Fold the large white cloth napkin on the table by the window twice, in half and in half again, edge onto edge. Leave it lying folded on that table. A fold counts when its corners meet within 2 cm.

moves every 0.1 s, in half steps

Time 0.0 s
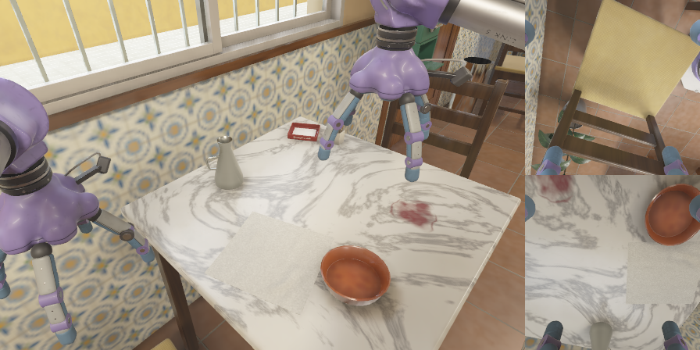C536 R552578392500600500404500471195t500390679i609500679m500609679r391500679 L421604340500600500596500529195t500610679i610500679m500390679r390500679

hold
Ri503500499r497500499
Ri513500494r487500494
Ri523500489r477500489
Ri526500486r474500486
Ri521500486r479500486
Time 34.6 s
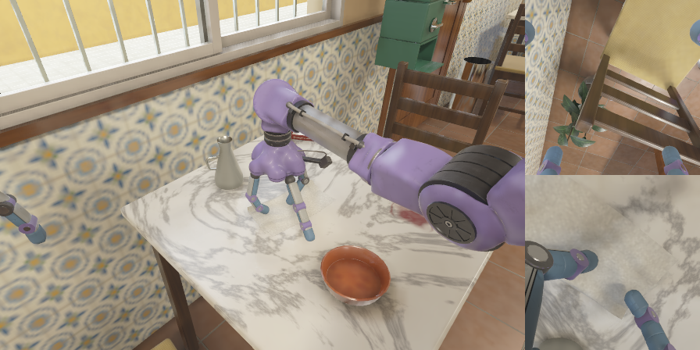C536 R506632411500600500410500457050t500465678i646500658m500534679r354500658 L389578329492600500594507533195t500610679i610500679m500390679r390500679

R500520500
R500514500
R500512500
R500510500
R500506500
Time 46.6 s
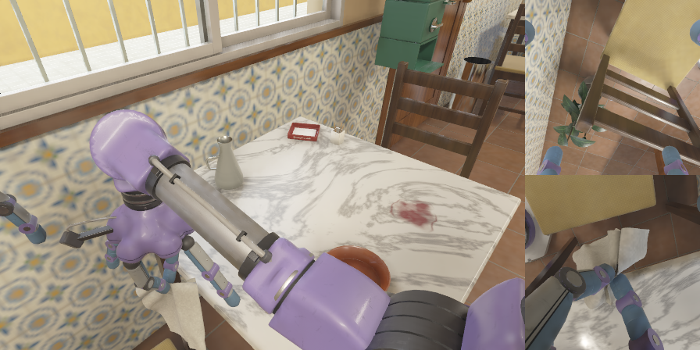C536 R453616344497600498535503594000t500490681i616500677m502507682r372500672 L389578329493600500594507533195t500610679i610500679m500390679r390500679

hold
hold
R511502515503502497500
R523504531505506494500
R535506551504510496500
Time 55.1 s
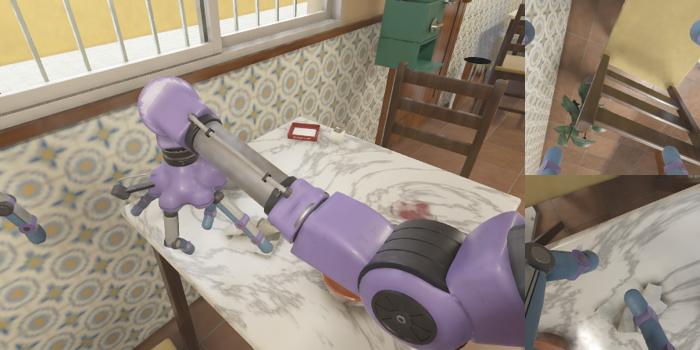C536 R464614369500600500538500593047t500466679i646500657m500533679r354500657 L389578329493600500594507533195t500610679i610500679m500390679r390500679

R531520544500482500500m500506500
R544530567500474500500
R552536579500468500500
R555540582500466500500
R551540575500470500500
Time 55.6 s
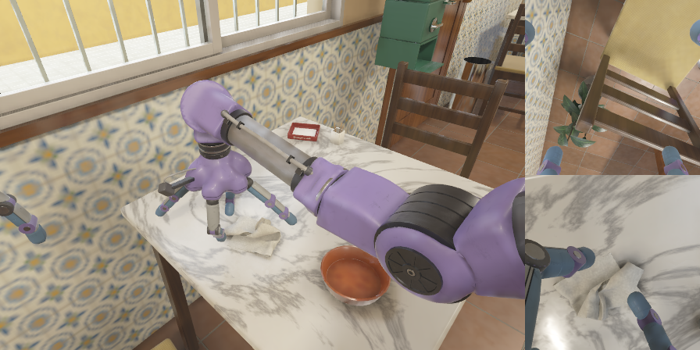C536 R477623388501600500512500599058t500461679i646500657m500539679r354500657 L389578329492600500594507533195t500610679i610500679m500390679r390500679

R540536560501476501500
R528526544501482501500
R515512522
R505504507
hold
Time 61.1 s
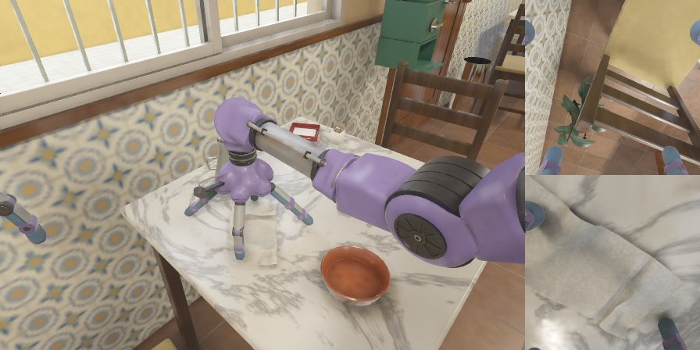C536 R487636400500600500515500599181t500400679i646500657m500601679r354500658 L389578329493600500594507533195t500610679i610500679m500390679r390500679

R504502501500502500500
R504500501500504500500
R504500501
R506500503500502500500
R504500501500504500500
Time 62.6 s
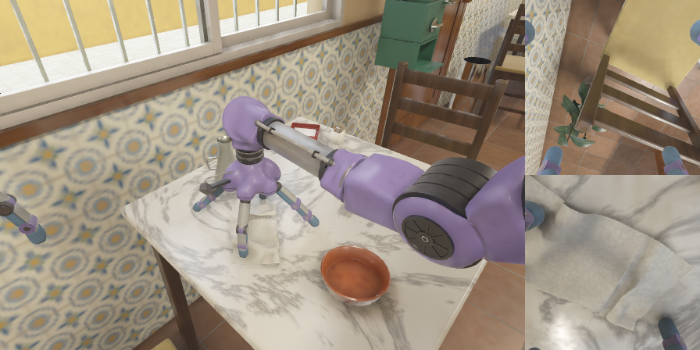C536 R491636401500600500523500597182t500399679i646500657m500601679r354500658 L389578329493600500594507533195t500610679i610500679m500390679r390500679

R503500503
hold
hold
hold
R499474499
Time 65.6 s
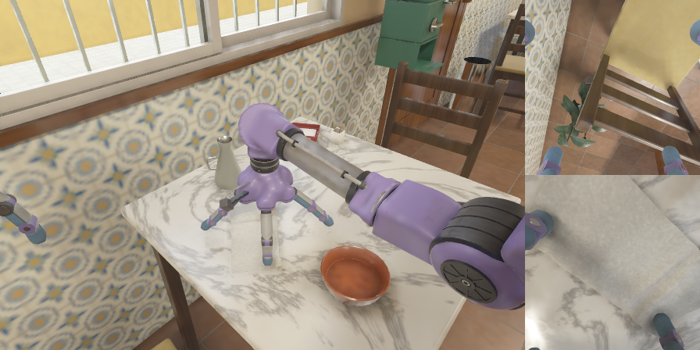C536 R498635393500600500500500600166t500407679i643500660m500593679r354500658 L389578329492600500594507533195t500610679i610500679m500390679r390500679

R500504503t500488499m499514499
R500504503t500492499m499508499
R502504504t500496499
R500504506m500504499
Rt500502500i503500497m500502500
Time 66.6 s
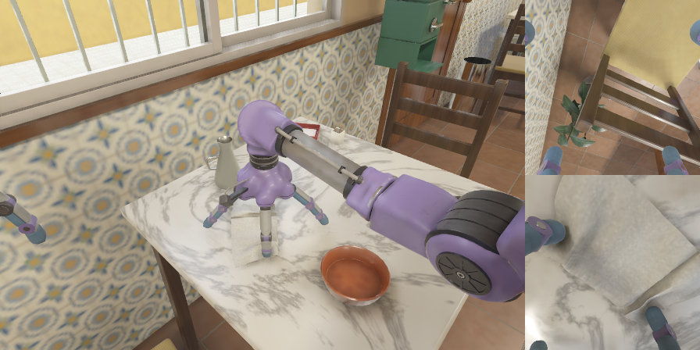C536 R498635396500600501500499600128t500424680i636500666m500572681r363500665 L389578329492600500594507533195t500610679i610500679m500390679r390500679

Rt500505499i492500506m500495499r508500505
Rt500506498i493500505m500498498r508500505
Ri496500503r508500505
Rt500506500i500500499m500496499r508500504
Rt500505500i504500497r505500503
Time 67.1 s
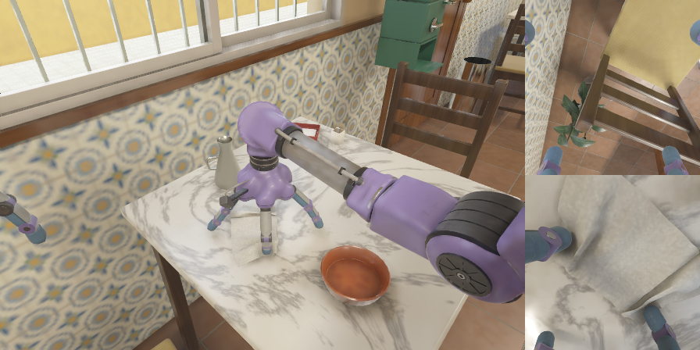C536 R498635395500600501500499600118t500432679i628500671m500569679r376500672 L389578329492600500594507533195t500610679i610500679m500390679r390500679

R501504499i506500495m500498500r498500499
R501502499t500503500i510500493r492500496
R501500499i511500492m500498500r490500494
Ri510500492r490500494
Rt500501500i507500494r492500494
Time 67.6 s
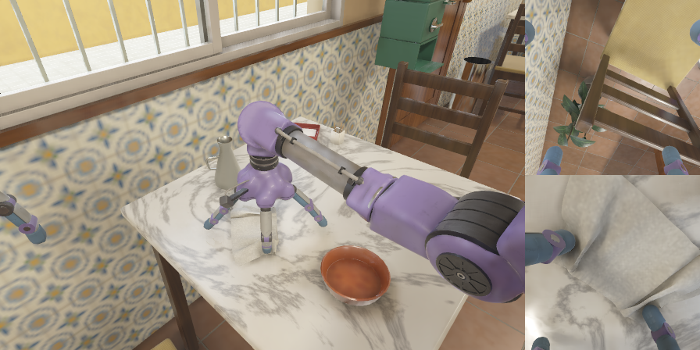C536 R498635395500600501500499600113t500435679i637500665m500567679r364500666 L389578329493600500594507533195t500610679i610500679m500390679r390500679

Ri505500496r494500495
Ri506500495r496500496
Rr496500497
Ri504500497r497500498
Rr498500498
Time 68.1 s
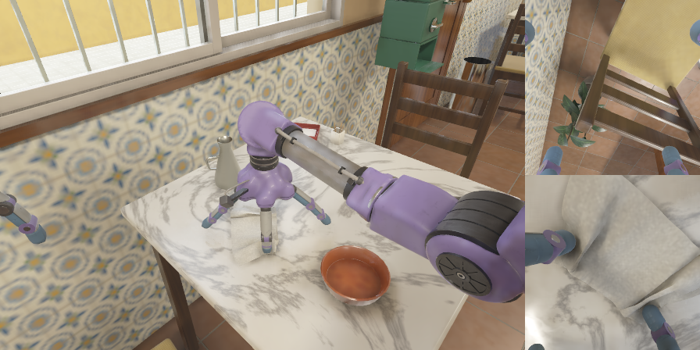C536 R498635395500600500500500600112t500436679i642500662m500567679r358500661 L389578329493600500594507533195t500610679i610500679m500390679r390500679

Rr499500499
hold
Rr499500499
Rt500499500m500501500
Rt500490501i501500499m500509501r498500499
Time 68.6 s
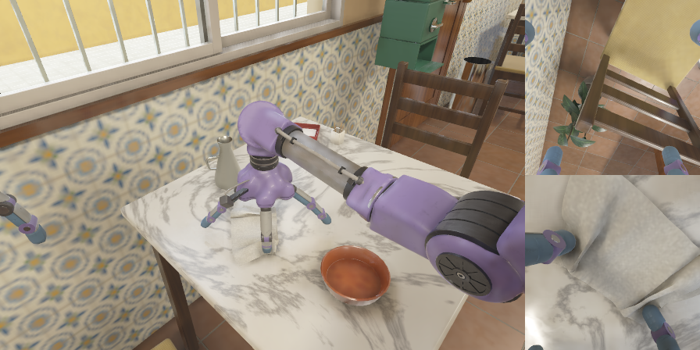C536 R498635395500600500500500600112t500436679i644500660m500567679r357500660 L389578329493600500594507533195t500610679i610500679m500390679r390500679

Rt500478501i502500498m500520501r497500498
Rt500476500m500523500
Rt500483499m500519499
Rm500513498r498500498
R500500500m501508499
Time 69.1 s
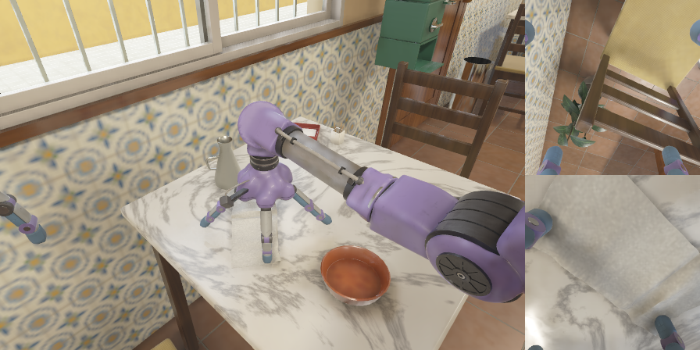C536 R498635395500600500500500600167t500408679i646500658m500595678r356500660 L389578329492600500594507533195t500610679i610500679m500390679r390500679

Rm500502500
Rm500497500
hold
hold
hold
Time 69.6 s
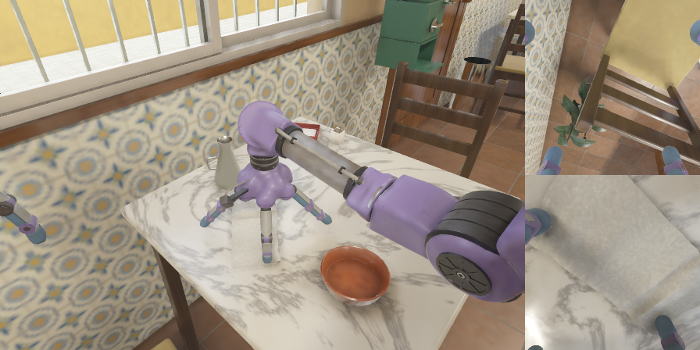C536 R498635395500600500500500600166t500408679i646500658m500593678r356500660 L389578329493600500594507533195t500610679i610500679m500390679r390500679

hold
hold
Rt500496500m500503500
hold
hold
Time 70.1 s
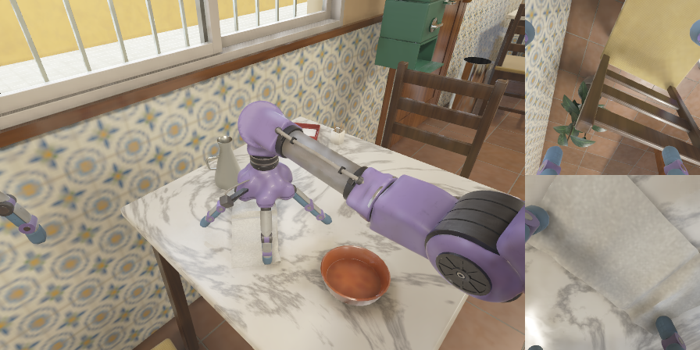C536 R498635395500600500500500600171t500405679i646500658m500595678r356500660 L389578329493600500594507533195t500610679i610500679m500390679r390500679

hold
hold
hold
hold
hold
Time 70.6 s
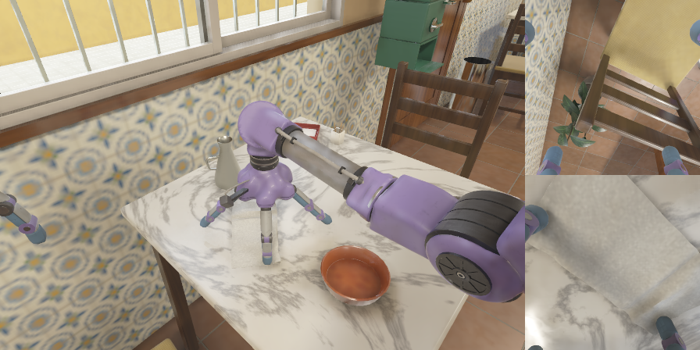C536 R498635395500600500500500600172t500404679i646500658m500596678r356500660 L389578329493600500594507533195t500610679i610500679m500390679r390500679

hold
hold
hold
hold
hold
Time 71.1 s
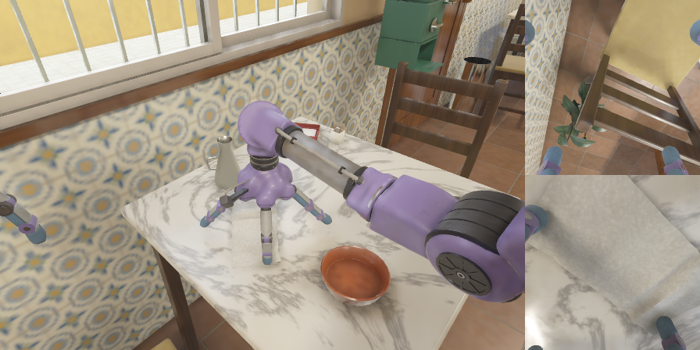C536 R498635395500600500500500600172t500404679i646500658m500596678r356500660 L389578329493600500594507533195t500610679i610500679m500390679r390500679

hold
hold
hold
hold
hold
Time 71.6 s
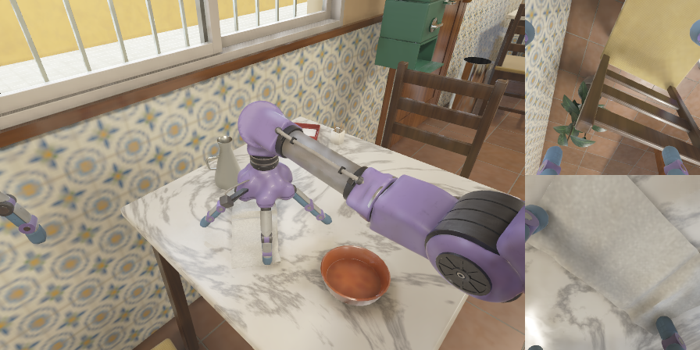C536 R498635395500600500500500600172t500404679i646500658m500596678r356500660 L389578329493600500594507533195t500610679i610500679m500390679r390500679

hold
hold
hold
hold
hold
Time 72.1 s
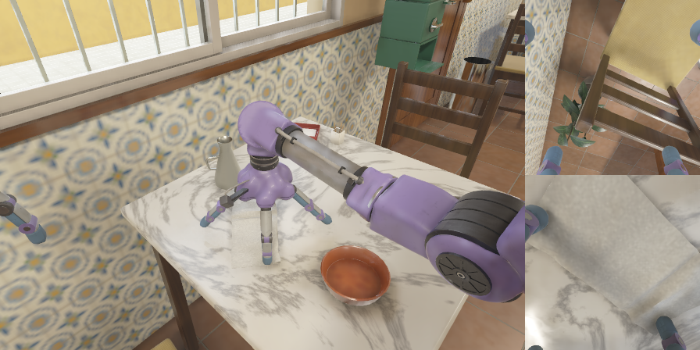C536 R498635395500600500500500600172t500404679i646500658m500596678r356500660 L389578329493600500594507533195t500610679i610500679m500390679r390500679

hold
hold
hold
hold
hold
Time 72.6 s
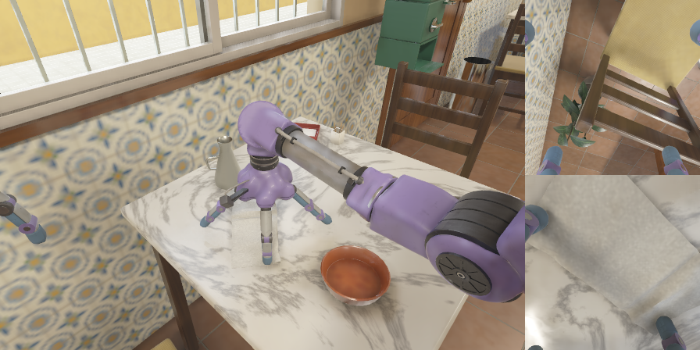C536 R498635395500600500500500600172t500404679i646500658m500596678r356500660 L389578329493600500594507533195t500610679i610500679m500390679r390500679

hold
hold
hold
hold
hold
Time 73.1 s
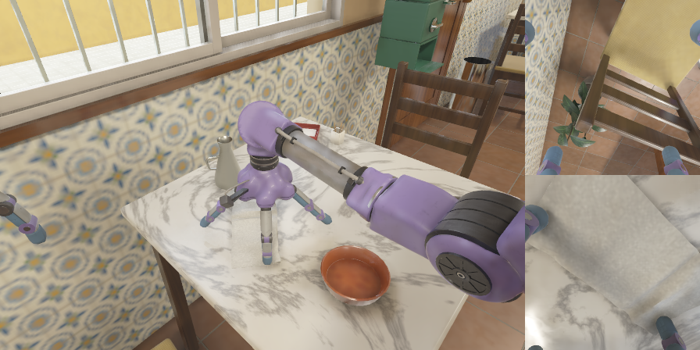C536 R498635395500600500500500600172t500404679i646500658m500596678r356500660 L389578329493600500594507533195t500610679i610500679m500390679r390500679

hold
hold
hold
hold
hold
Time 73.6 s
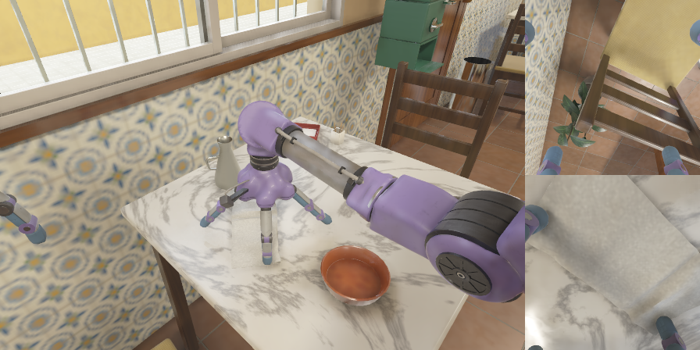C536 R498635395500600500500500600172t500404679i646500658m500596678r356500660 L389578329493600500594507533195t500610679i610500679m500390679r390500679

hold
hold
hold
hold
hold
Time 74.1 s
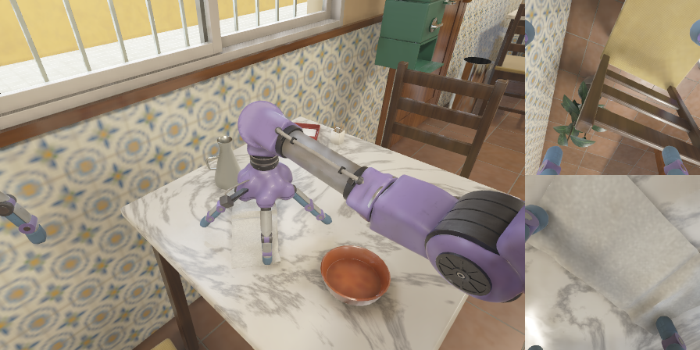C536 R498635395500600500500500600172t500404679i646500658m500596678r356500660 L389578329493600500594507533195t500610679i610500679m500390679r390500679

hold
hold
hold
hold
hold
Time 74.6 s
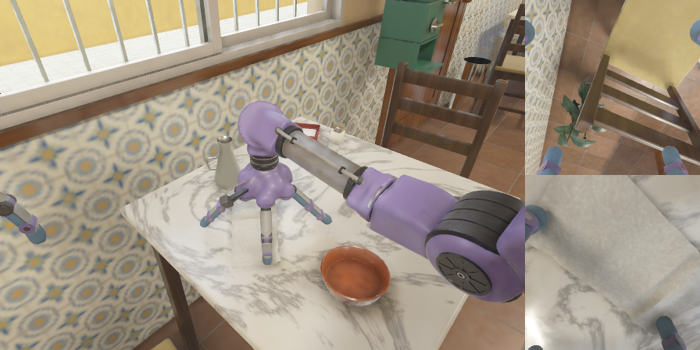C536 R498635395500600500500500600172t500404679i646500658m500596678r356500660 L389578329492600500594507533195t500610679i610500679m500390679r390500679

hold
hold
R501500501
R503502503
R506502505
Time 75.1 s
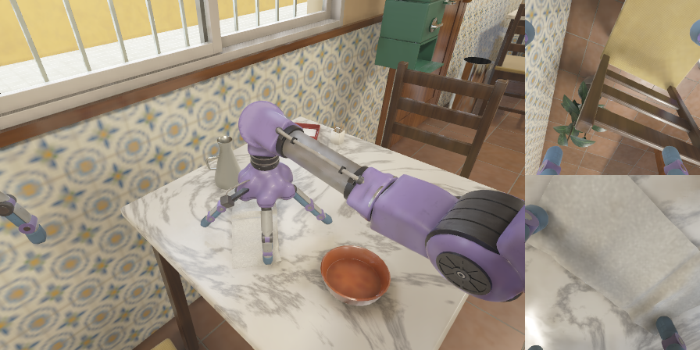C536 R498635395500600500500500600172t500404679i646500658m500596678r356500660 L389578329493600500594507533195t500610679i610500679m500390679r390500679

R513500509
R520500513500502500500
R526500516500506500500
R534500520500510500500
R541500523500514500500
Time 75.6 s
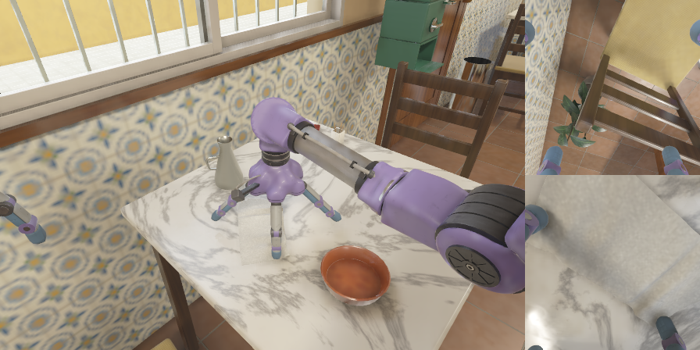C536 R504635399500600500504500600172t500404679i646500658m500596678r356500660 L389578329493600500594507533195t500610679i610500679m500390679r390500679

R545500525500518500500
R551500524500522500500
R554500524500524500500
R556500524500526500500
R558500523500528500500
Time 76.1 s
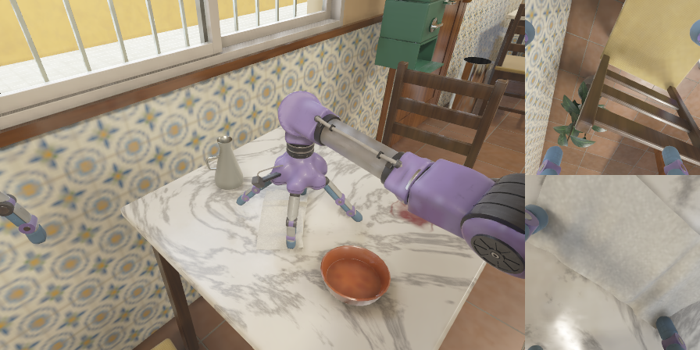C536 R519635406500600500527500596172t500404679i646500658m500596678r356500660 L389578329493600500594507533195t500610679i610500679m500390679r390500679

R559500518500530500500
R559500518500532500500
R556500516500532500500
R554502511500532500500
R551500509500532500500
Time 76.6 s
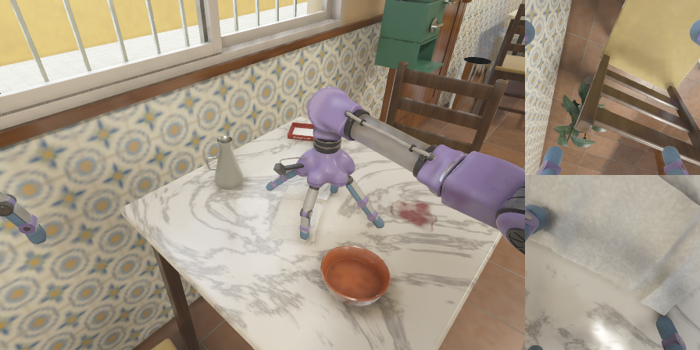C536 R534635410500600500554500584172t500404679i646500658m500596678r356500660 L389578329493600500594507533195t500610679i610500679m500390679r390500679

R546500506500530500500
R540500504500528500500
R534502498500526500500
R527500494500524500500
R521500492499522499500
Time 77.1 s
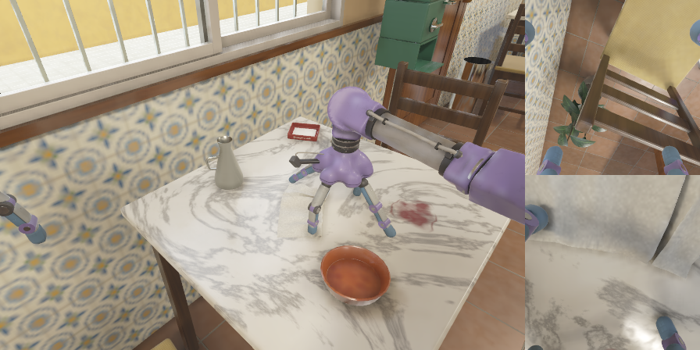C536 R543635409500600500573500568172t500404679i646500658m500596678r356500660 L389578329493600500594507533195t500610679i610500679m500390679r390500679

R514500491499518499500
R508500491500514500500
R505500494500508500500
R504500498500504500500
R501500499500502500500
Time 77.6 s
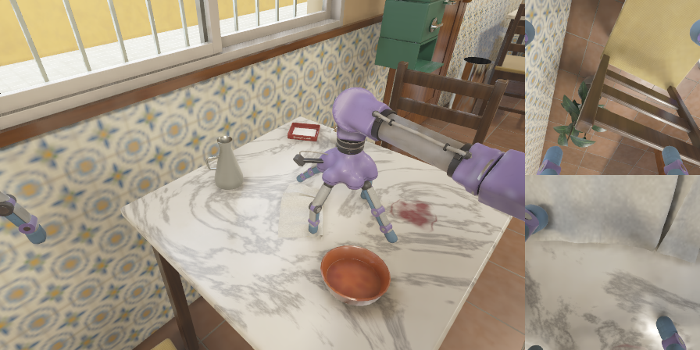C536 R545635408500600500579500561172t500404679i646500658m500596678r356500660 L389578329493600500594507533195t500610679i610500679m500390679r390500679

R500500500
hold
hold
hold
R500486500
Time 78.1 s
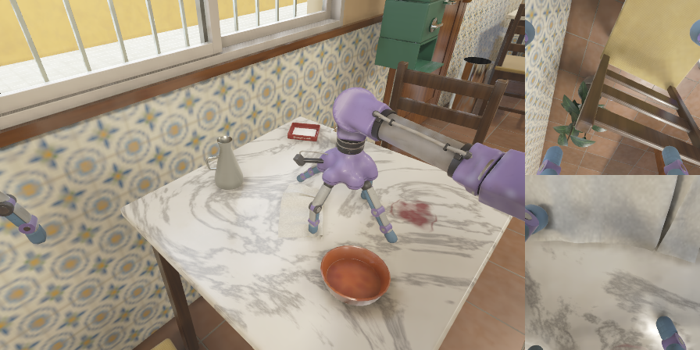C536 R545635408500600500579500561172t500404679i646500658m500596678r356500660 L389578329493600500594507533195t500610679i610500679m500390679r390500679

R500474500t500509500m500492500r498500498
R497476500500496500500t500515500m500486500
R493486502500490500500t500512500m500486500
R486488504500484500500m500486501
R483488504500480500500t500502500m500486500
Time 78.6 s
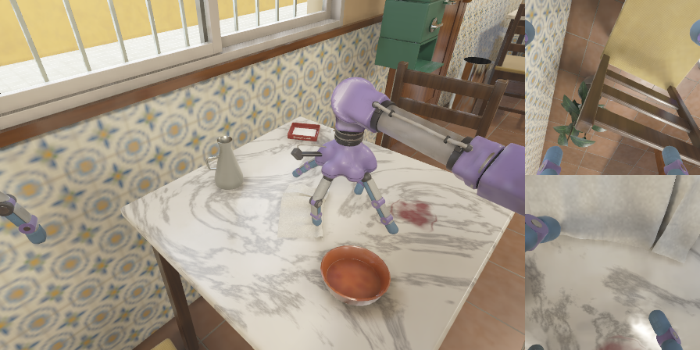C536 R544630408500600500575500566143t500418679i646500658m500580678r357500660 L389578329492600500594507533195t500610679i610500679m500390679r390500679

R482488505500478500500t500503500m500488500
R483490507500478500500t500507500m500495500
R485492505500478500500t500509500m500496500
R483492504500480500500t500509500
R483494504500480500500t500499500m500497500
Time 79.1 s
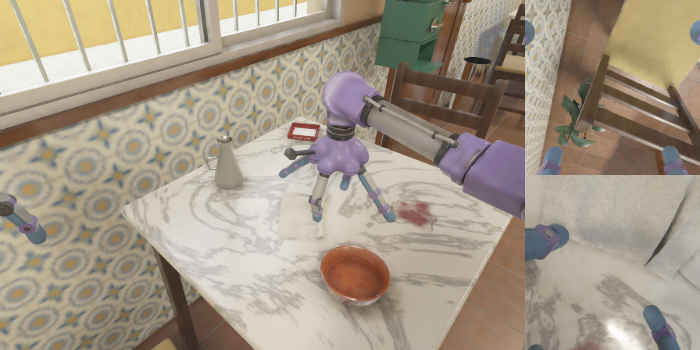C536 R539628410500600500561500580121t500428679i646500658m500569679r357500660 L389578329492600500594507533195t500610679i610500679m500390679r390500679

R483498504500478500500t500504500i497500502m500489499r499500499
R485500505500478500500t500504500i501500500m500500501r497500497
R485502505500480500500t500507500i499500501m500494500r498500498
R483504504500480500500t500502500i502500499m500505500r495500496
R482502505500478500500m500504500
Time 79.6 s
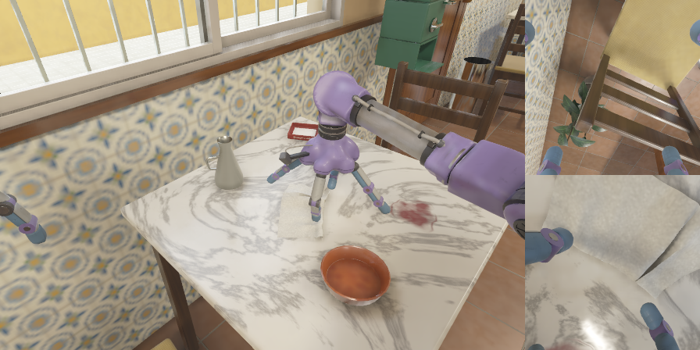C536 R534628411500600500542500591112t500433679i646500658m500565679r356500660 L389578329492600500594507533195t500610679i610500679m500390679r390500679

R482504505500478500500
R483508504500480500500r499500499
R486508504501484499500
R490506502501488499500
R496502502500492500500
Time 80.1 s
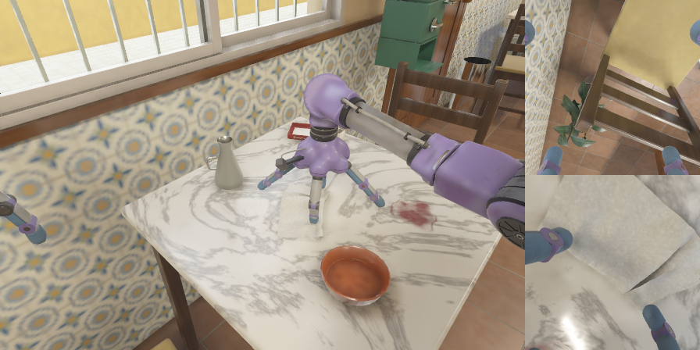C536 R531629412500600500528500596116t500432679i646500658m500568679r354500658 L389578329492600500594507533195t500610679i610500679m500390679r390500679

hold
hold
hold
R500504500
R500508500
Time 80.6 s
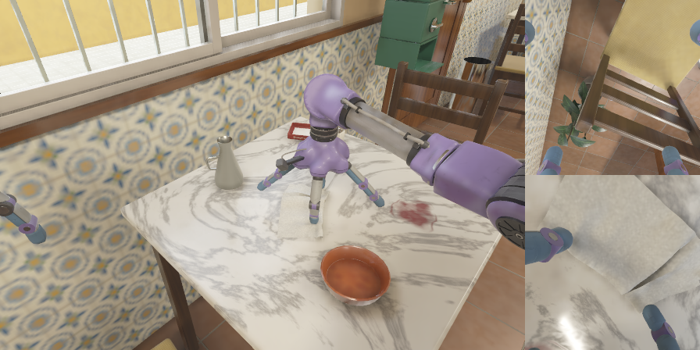C536 R531630412500600500527500596116t500432679i646500658m500568679r354500658 L389578329492600500594507533195t500610679i610500679m500390679r390500679

R500516500
R500522500
R500520500
R499514499
R500510500
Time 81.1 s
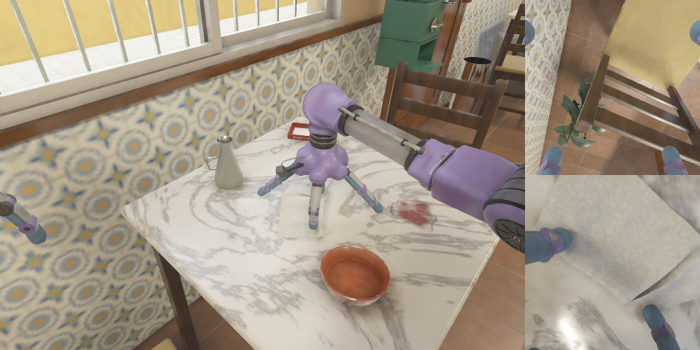C536 R531634412500600500527500596116t500432679i646500658m500568679r354500658 L389578329492600500594507533195t500610679i610500679m500390679r390500679

R500510500t500494500m500506500
R500506500500506500500t500482500m500518500
R503502497500512500500m500519500
R506504497500516500500m500517500
R508502497500520500500m500511499
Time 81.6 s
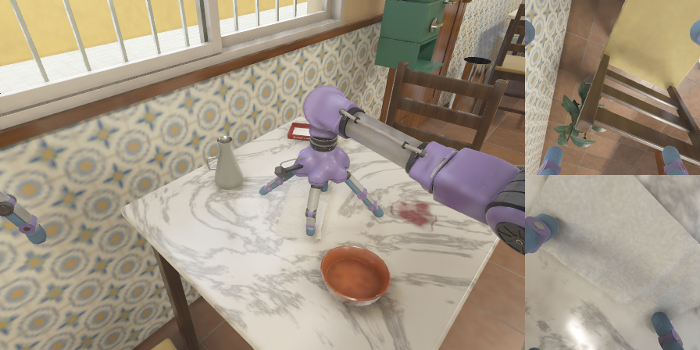C536 R531635411500600500535500594153t500415679i646500658m500588679r354500658 L389578329493600500594507533195t500610679i610500679m500390679r390500679

R508502494500522500500
R508502494500522500500m500502499
R507500495500522500500m500496500
R506500497500522500500m500495501
R504502496500522500500t500504500m500495501r501500501
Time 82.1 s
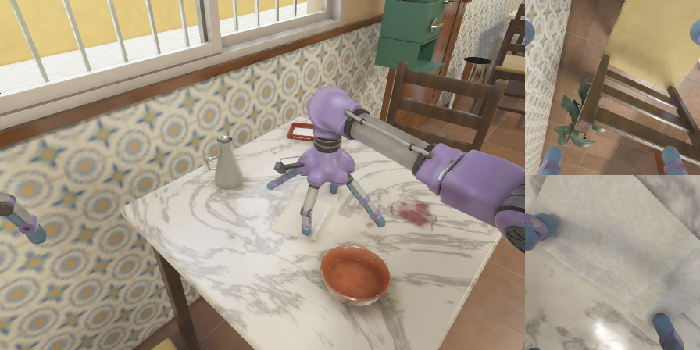C536 R533635410500600500552500585154t500414679i646500658m500588678r354500658 L389578329493600500594507533195t500610679i610500679m500390679r390500679

R505502494500522500500t500508500i497500502m500492501r504500503
R508502494500522500500t500511500i493500506m500487501r507500506
R510502495500522500500t500509500i492500506m500487501r508500506
R507502495500522500500i492500506m499493500r508500506
R507502495499522501500i492500506r508500506
